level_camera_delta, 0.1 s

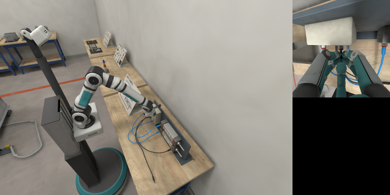R 43 909 816, 13 90 41, -51 42 -75, 14, tips 0 -15 147, 15 -5 147, 6 8 145, 12 -17 93, -8 -3 145. Base. Camera 1090, 0 65 76, 100 -1 0

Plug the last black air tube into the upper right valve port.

R504500501500500500486t500502499i499500500m491490492r500500500l513504492 B500500500
